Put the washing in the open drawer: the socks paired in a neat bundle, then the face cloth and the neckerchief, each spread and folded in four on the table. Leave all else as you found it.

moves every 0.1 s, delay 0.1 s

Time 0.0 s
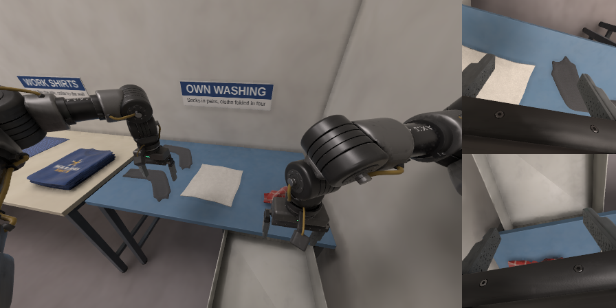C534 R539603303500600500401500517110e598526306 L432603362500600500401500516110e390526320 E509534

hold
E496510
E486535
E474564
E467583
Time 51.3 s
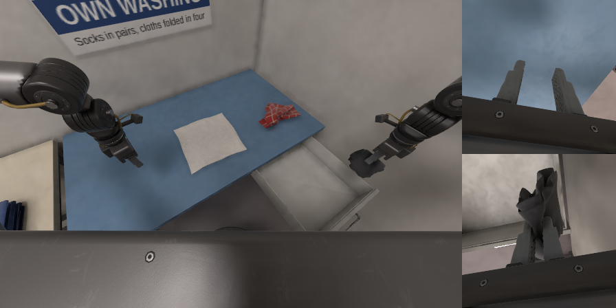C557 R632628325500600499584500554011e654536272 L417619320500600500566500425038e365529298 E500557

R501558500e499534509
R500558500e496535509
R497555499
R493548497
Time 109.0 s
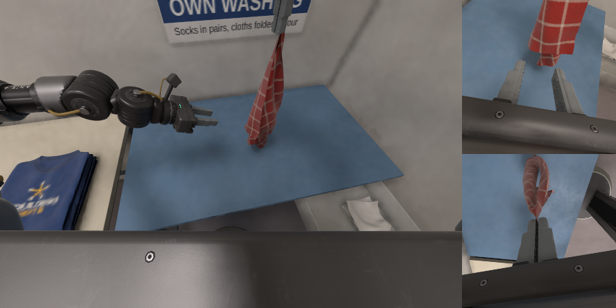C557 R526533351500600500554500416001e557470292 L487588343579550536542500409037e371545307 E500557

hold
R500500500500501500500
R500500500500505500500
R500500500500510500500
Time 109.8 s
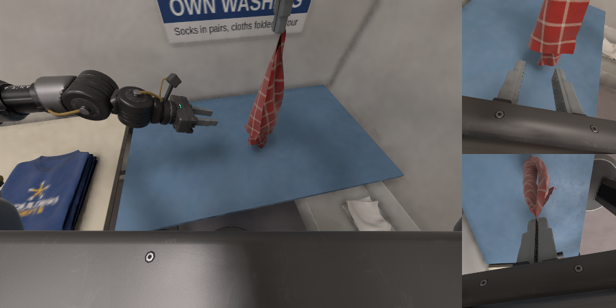C557 R526533352500600500531500405001e557471293 L487588343579550536542500409037e371545307 E500557

R501500499500535500500e500499499
R500500499500536500500e500498498
R500500500500536500500
R500499500500535500500e499499499
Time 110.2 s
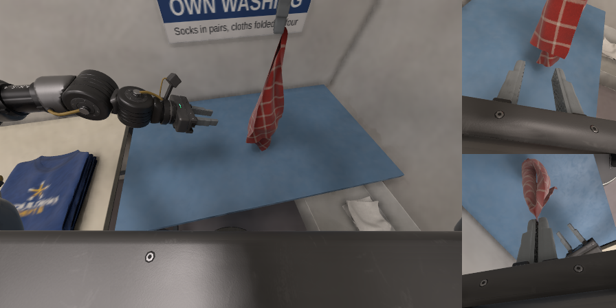C557 R526533351500600500482500402001e558471293 L487588343579550536542500409037e371545307 E500557

R500500500499534500500
R500500499500532500500e500499498
R500500500500525500500
R501499500500516500500
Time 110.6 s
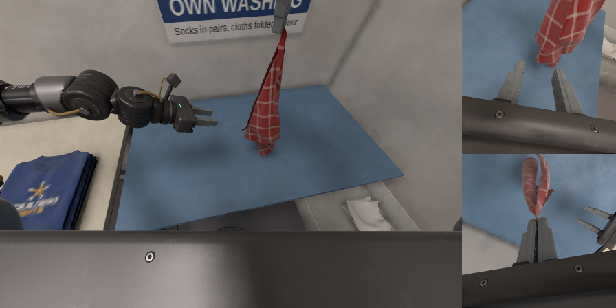C557 R526533351500600500439500421001e557471293 L487588343579550536542500409037e371545307 E500557

R500500500500508500500
R500500500500503500500
hold
hold
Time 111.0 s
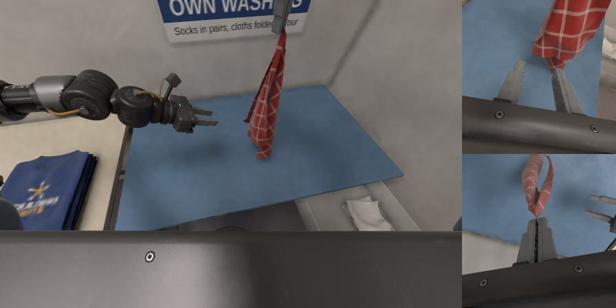C557 R526533352500600500428500431001e557471293 L487588343579550536542500409037e371545307 E500557

R500500499
hold
hold
hold
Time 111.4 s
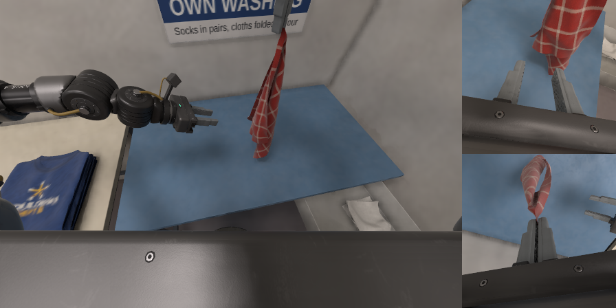C557 R526533351500600500428500431001e557471293 L487588343579550536542500409037e371545307 E500557

hold
hold
hold
hold
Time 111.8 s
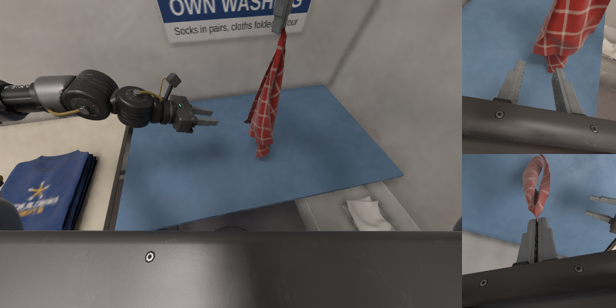C557 R526533351500600500428500431001e557471293 L487588343579550536542500409037e371545307 E500557

hold
hold
hold
hold
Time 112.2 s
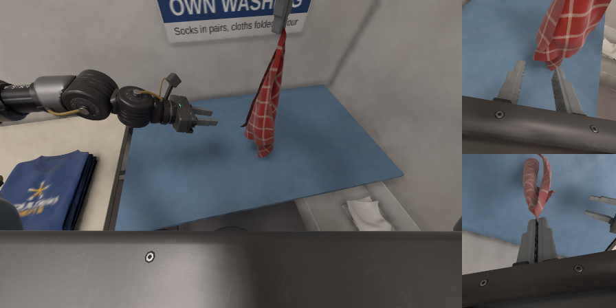C557 R526533351500600500428500431001e557471293 L487588343579550536542500409037e371545307 E500557

hold
hold
hold
hold
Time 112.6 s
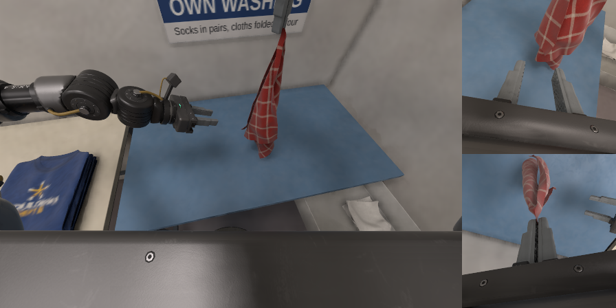C557 R526533351500600500428500431001e557471293 L487588343579550536542500409037e371545307 E500557

hold
hold
hold
hold
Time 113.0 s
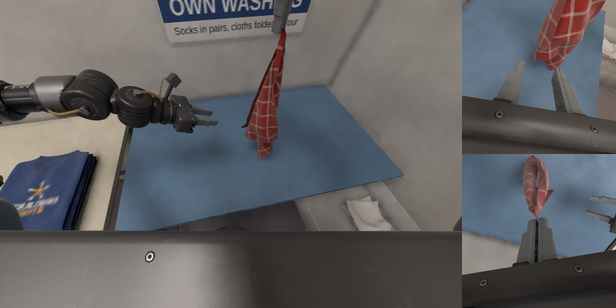C557 R526533351500600500428500431001e557471293 L487588343579550536542500409037e371545307 E500557

hold
hold
hold
hold
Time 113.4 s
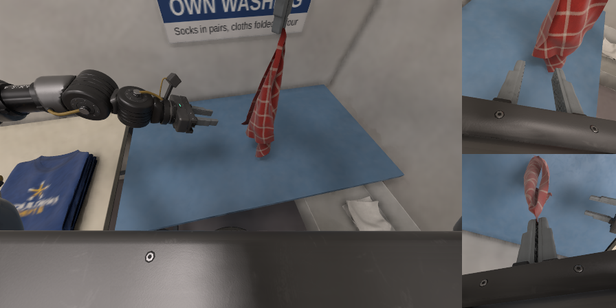C557 R526533351500600500428500431001e557471293 L487588343579550536542500409037e371545307 E500557

hold
hold
hold
hold
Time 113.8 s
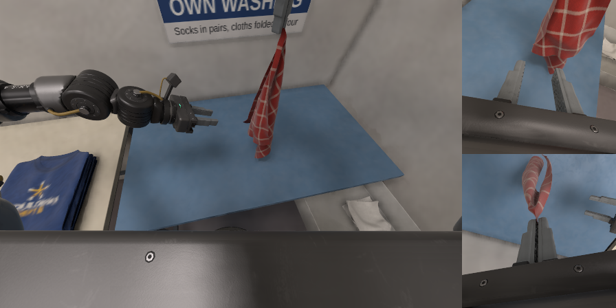C557 R526533351500600500428500431001e557471293 L487588343579550536542500409037e371545307 E500557

hold
hold
hold
hold
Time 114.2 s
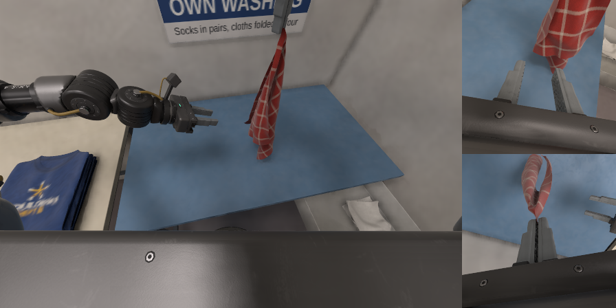C557 R526533351500600500428500431001e557471293 L487588343579550536542500409037e371545307 E500557

hold
hold
hold
hold
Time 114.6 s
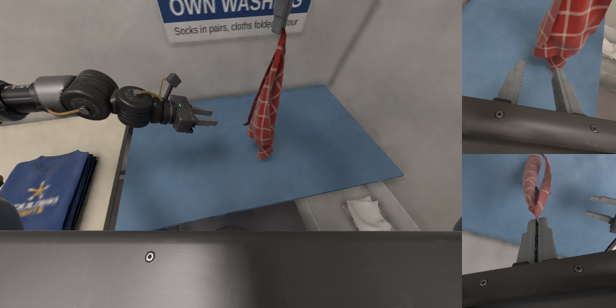C557 R526533351500600500428500431001e557471293 L487588343579550536542500409037e371545307 E500557

hold
hold
hold
hold
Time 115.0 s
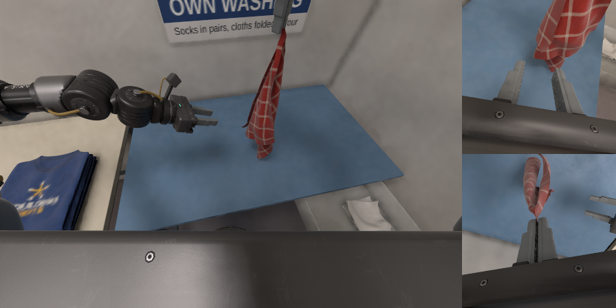C557 R526533351500600500428500431001e557471293 L487588343579550536542500409037e371545307 E500557

hold
hold
hold
hold
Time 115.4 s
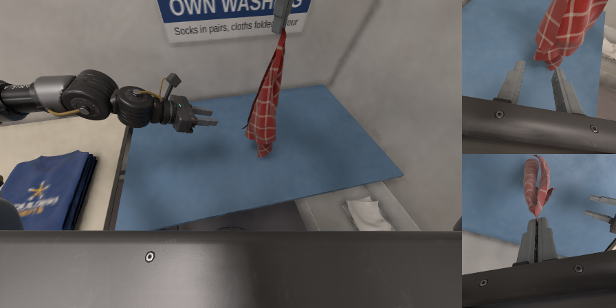C557 R526533351500600500428500431001e557471293 L487588343579550536542500409037e371545307 E500557

hold
hold
hold
hold
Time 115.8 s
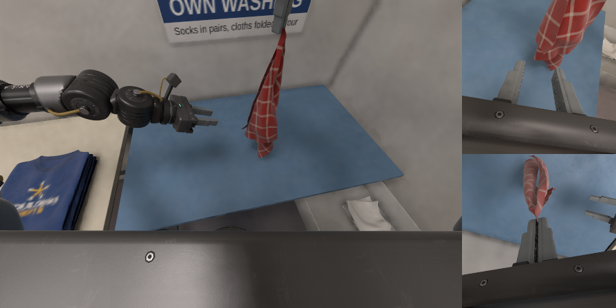C557 R526533351500600500428500431001e557471293 L487588343579550536542500409037e371545307 E500557

hold
hold
hold
hold
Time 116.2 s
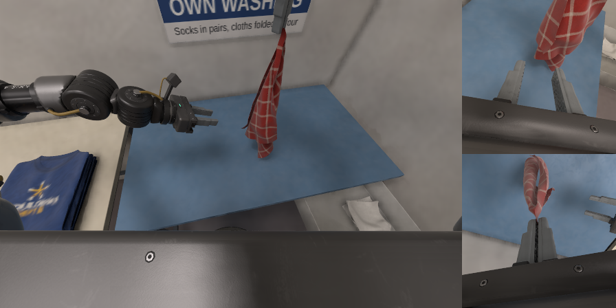C557 R526533351500600500428500431001e557471293 L487588343579550536542500409037e371545307 E500557

hold
hold
hold
hold
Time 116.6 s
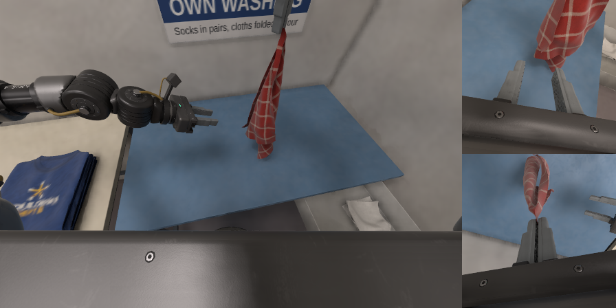C557 R526533351500600500428500431001e557471293 L487588343579550536542500409037e371545307 E500557

hold
hold
hold
hold
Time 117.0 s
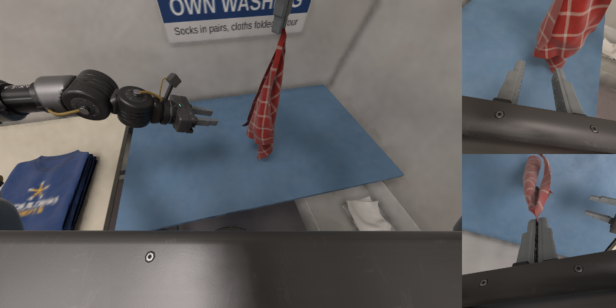C557 R526533351500600500428500431001e557471293 L487588343579550536542500409037e371545307 E500557

hold
hold
hold
hold
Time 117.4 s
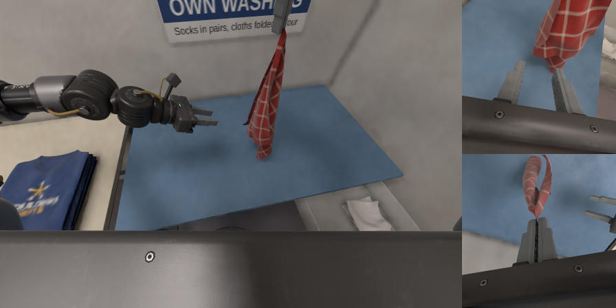C557 R526533351500600500428500431001e557471293 L487588343579550536542500409037e371545307 E500557

hold
hold
hold
hold
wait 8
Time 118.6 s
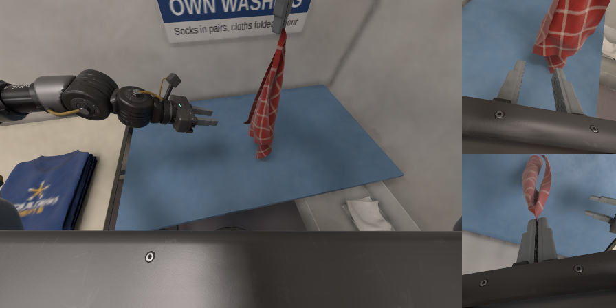C557 R526533351500600500428500431001e557471293 L487588343579550536542500409037e371545307 E500557

hold
hold
hold
hold
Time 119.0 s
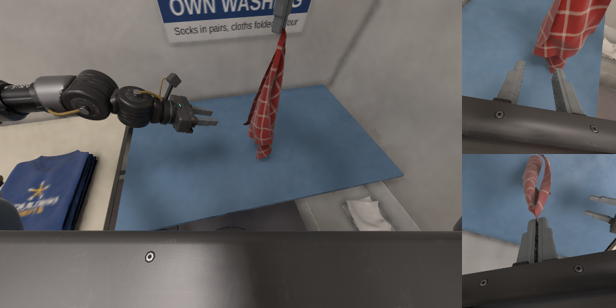C557 R526533351500600500428500431001e557471293 L487588343579550536542500409037e371545307 E500557

hold
hold
hold
hold
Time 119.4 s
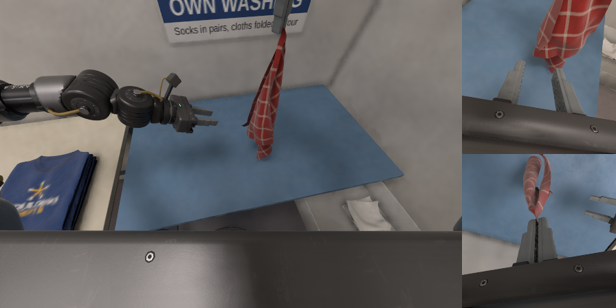C557 R526533351500600500428500431001e557471293 L487588343579550536542500409037e371545307 E500557

hold
hold
hold
hold
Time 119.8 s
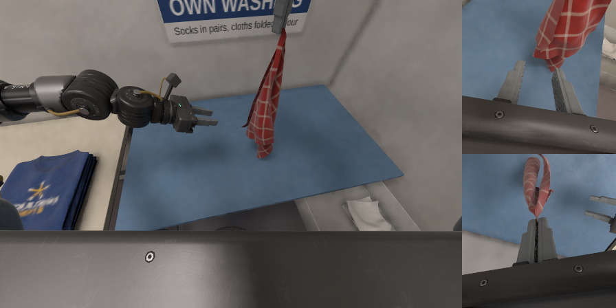C557 R526533351500600500428500431001e557471293 L487588343579550536542500409037e371545307 E500557

hold
hold
hold
hold
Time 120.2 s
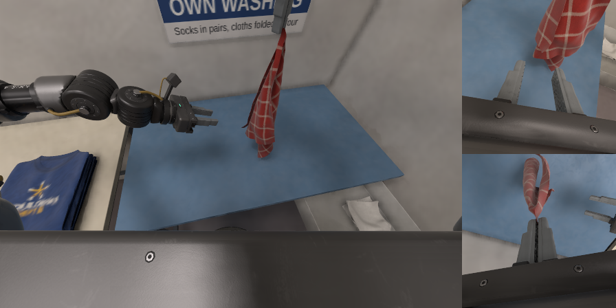C557 R526533351500600500428500431001e557471293 L487588343579550536542500409037e371545307 E500557

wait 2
L507505501500497500503
L515510502500494501495
L527519503499489501500
L536524504499485501497
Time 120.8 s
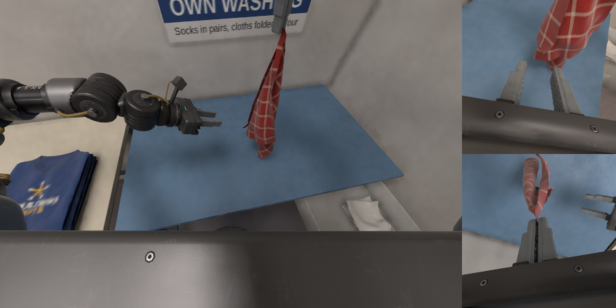C557 R526533351500600500428500431001e557471293 L491591344577550540547500412032e374546310 E500557

L541528504500483500500
L539527505501484500500
L532523508501489500500e547518522
L526518511501493499500e535516513
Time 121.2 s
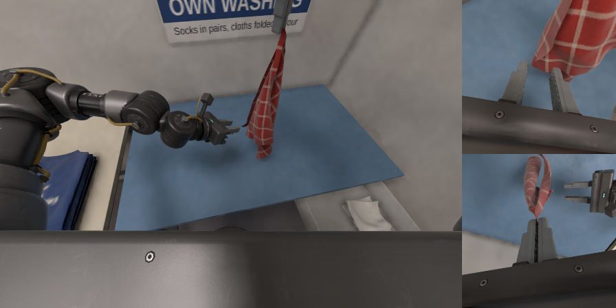C557 R526533351500600500428500431001e557471293 L506602346566550555564500423030e393553322 E500557

L520515513
L516513513
L512510511
L508507507
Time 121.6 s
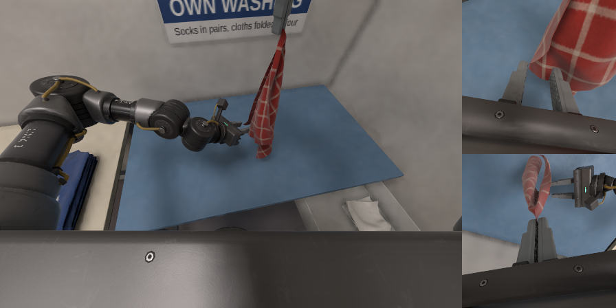C557 R526533351500600500428500431001e558471293 L514608351564550558567500426030e405560327 E500557

L505503503
L502500501
hold
L499500500500500500485
hold
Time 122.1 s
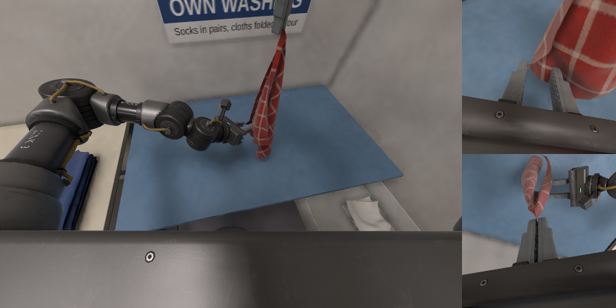C557 R526533351500600500428500431001e557471293 L516609353564549558567500426030e406562327 E500557

hold
hold
hold
hold
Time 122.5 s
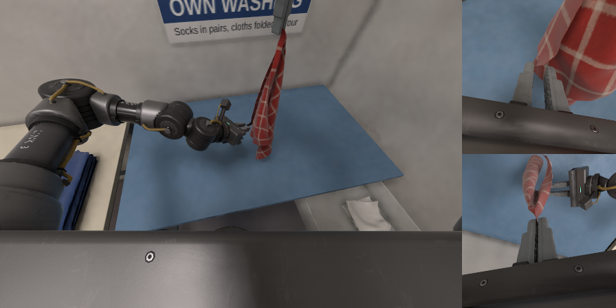C557 R526533351500600500428500431001e557471293 L516609353564549558567500426015e406562327 E500557

L500500500500500500485
hold
hold
hold
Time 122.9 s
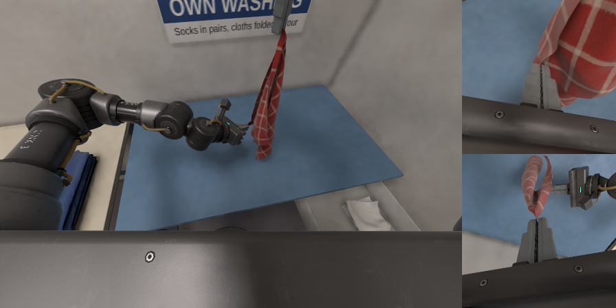C557 R526533351500600500428500431001e557471293 L516609353564549558567500426000e406562327 E500557

hold
hold
hold
hold
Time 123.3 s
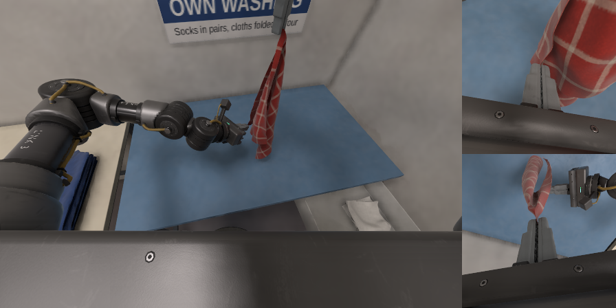C557 R526533351500600500428500431001e557471293 L516609353564549558567500426000e406562327 E500557

hold
hold
hold
hold
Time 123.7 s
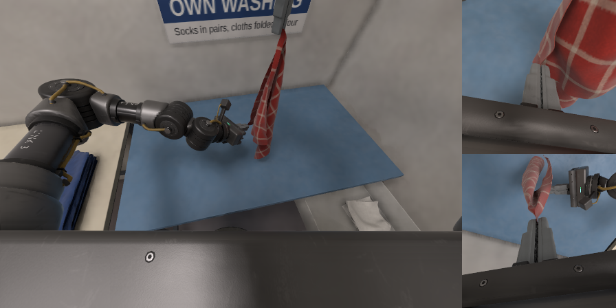C557 R526533351500600500428500431001e557471293 L516609353564549558567500426000e406562327 E500557

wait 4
L500499500500500500520
hold
hold
hold
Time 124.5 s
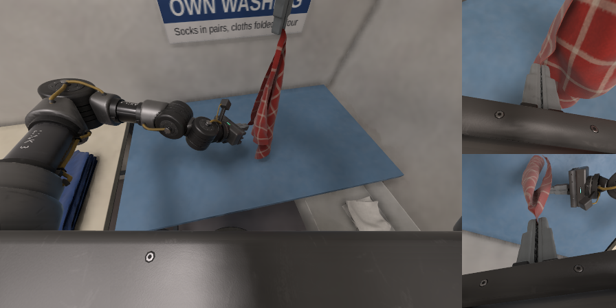C557 R526533351500600500428500431001e557471293 L516609353564550558567500426006e406562327 E500557

L500500500
hold
L500500500500500500504
hold
